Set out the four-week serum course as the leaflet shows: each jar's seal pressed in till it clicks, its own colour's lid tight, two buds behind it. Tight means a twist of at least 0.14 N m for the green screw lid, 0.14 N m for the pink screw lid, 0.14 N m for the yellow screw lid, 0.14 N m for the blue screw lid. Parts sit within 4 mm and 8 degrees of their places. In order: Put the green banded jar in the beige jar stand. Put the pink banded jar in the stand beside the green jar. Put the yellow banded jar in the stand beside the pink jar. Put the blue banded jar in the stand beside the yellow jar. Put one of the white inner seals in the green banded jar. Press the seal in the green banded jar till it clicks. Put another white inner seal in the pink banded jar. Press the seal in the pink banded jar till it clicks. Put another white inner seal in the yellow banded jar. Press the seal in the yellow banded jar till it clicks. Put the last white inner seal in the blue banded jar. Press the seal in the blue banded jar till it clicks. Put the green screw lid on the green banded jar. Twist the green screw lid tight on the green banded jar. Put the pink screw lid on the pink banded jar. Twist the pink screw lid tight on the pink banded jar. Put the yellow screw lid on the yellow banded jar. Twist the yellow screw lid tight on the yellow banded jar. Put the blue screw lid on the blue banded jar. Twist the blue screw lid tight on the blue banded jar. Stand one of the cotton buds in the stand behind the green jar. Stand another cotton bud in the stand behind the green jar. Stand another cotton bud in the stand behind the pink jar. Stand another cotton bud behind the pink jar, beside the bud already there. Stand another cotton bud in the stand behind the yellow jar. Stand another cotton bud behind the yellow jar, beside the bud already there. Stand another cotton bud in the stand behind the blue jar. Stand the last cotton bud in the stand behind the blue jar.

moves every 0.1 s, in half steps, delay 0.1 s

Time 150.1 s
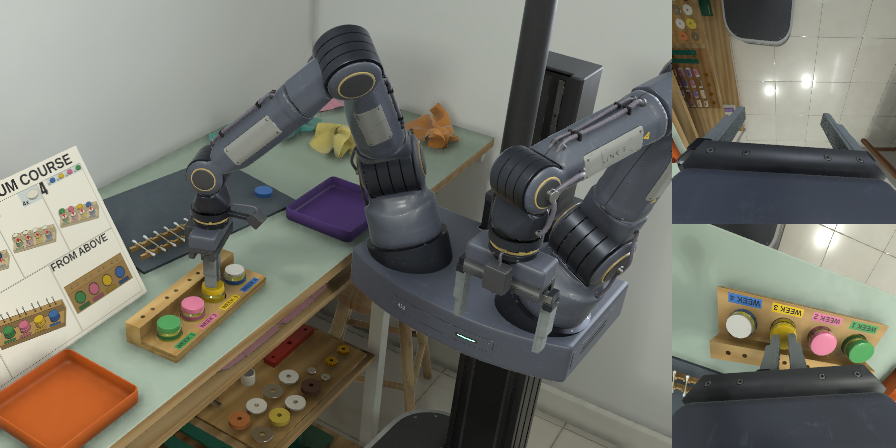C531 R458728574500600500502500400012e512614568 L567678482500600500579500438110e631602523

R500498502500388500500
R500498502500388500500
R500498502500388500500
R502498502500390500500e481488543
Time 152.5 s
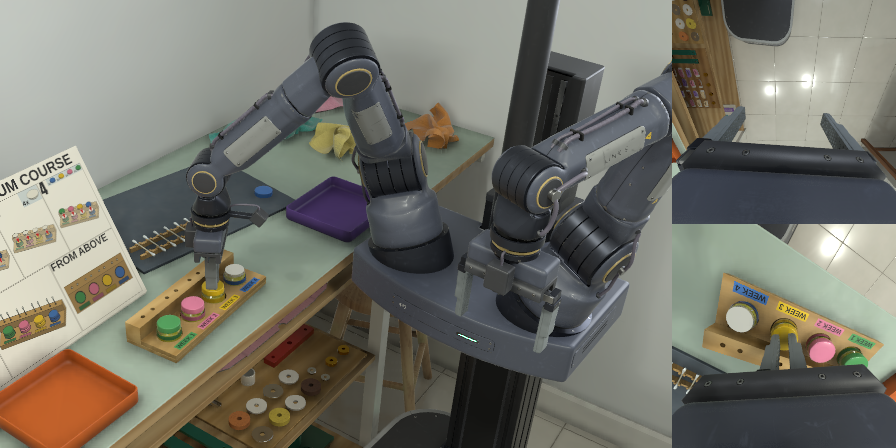C531 R458730574500600500489500401012e511615566 L567678482500600500579501438110e631602523

R502532500500614500500e504548440
R502532500498612498500e503550446
R502532500498614500500
R500532500500616500500
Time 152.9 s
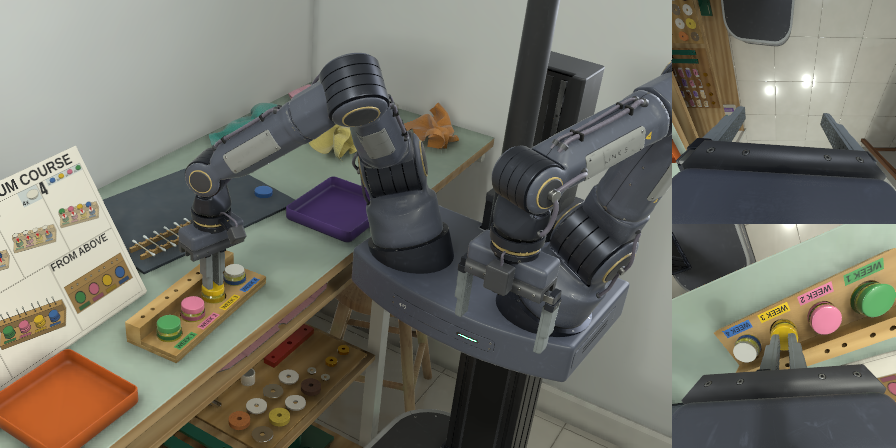C531 R458730574500600500419500441012e515623555 L567678482500600500579500438110e631602523

R500532500500614498500
R500532500500614498500e499556454
R498532500500616500500e503558454
R498532500500614500500e503554460
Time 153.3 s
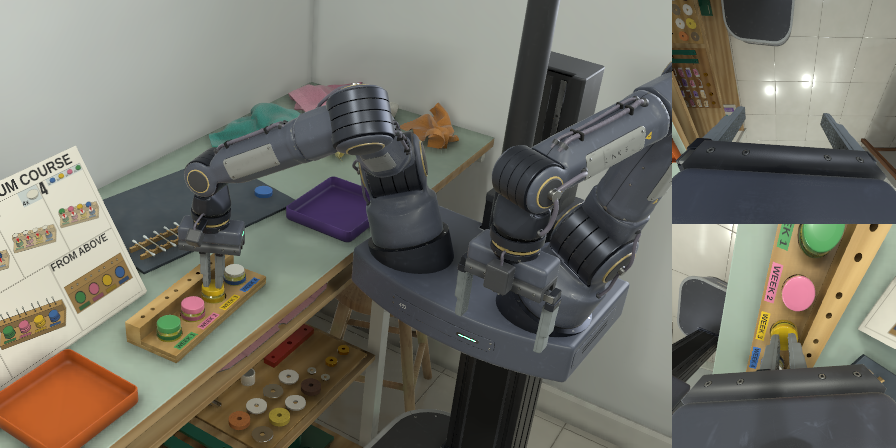C531 R458730574500600500402500522012e518631546 L567678482499600500579501438110e631602523

R500532500500606500500e500550466
R498532500500566500500
R498532500500526500500
hold
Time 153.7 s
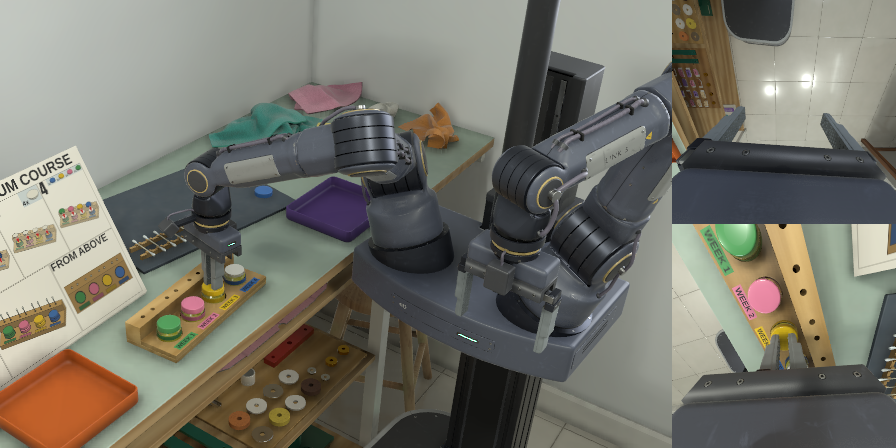C531 R458730573500600500431500572012e519638541 L567678482499600500579501438110e631602523

hold
R500510502
R501490508500500500540
R504480534500488500540
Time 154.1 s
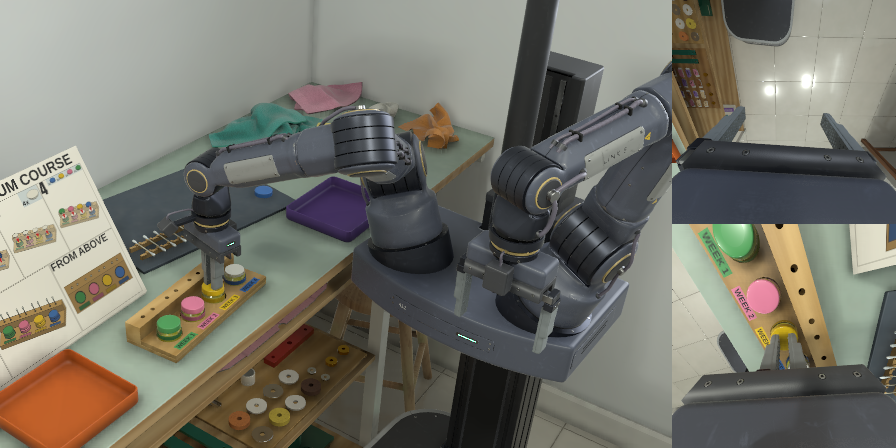C531 R458730573500600500432500573012e520638541 L567678482500600500579500438110e631602523

R508478567500474502540
R513488583498468502540e468466534
R515494587500466500540
R514498589500464500532
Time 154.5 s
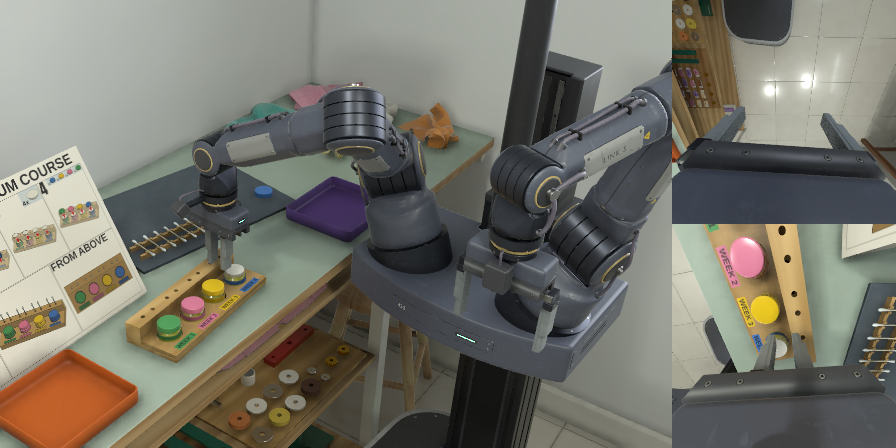C531 R460726588500600499419500558030e516631546 L567678482500600500579500438110e631602523

R512500591500462500500
R512500591500462500500
R515500585502462500500
R517502581502464500500
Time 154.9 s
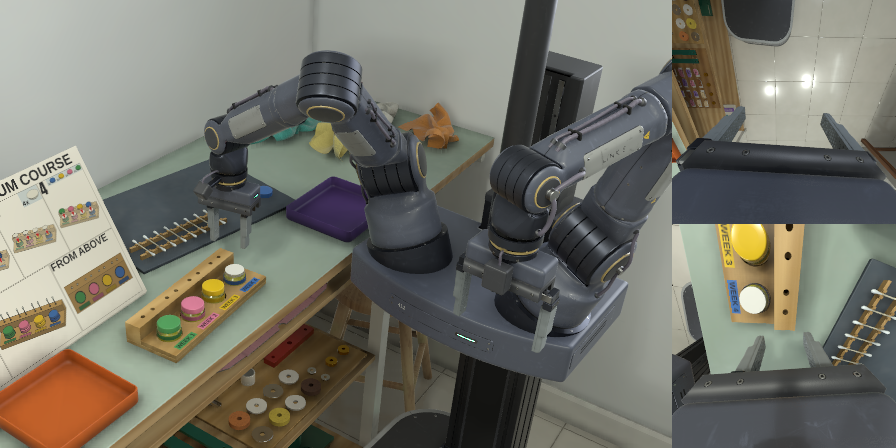C531 R463726609500600499405500530055e505621562 L567678482500600500579500438110e631602523

R517502583502464500500
R515500587500462500500e463476572
R512498589500462500500
R510496589500462500500
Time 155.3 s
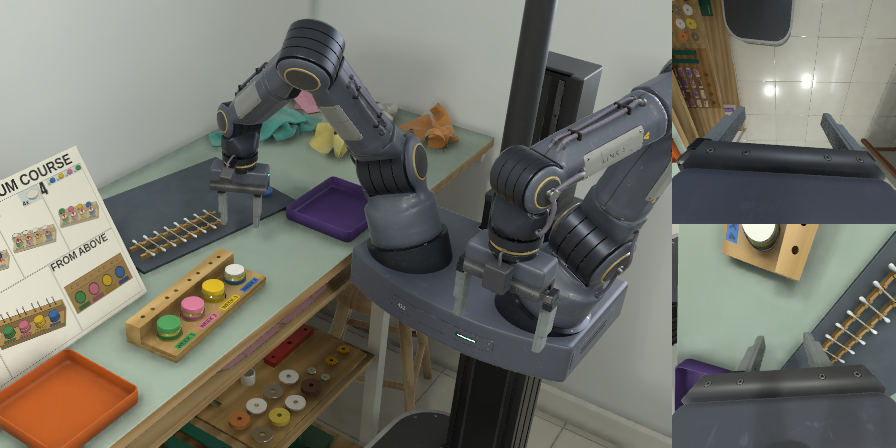C531 R466726625500600499400500506055e499617574 L567678482500600500579500438110e631602523

R512496591502462500500
R512498589502464500500
R513498587500464500500
R513498585500464500500
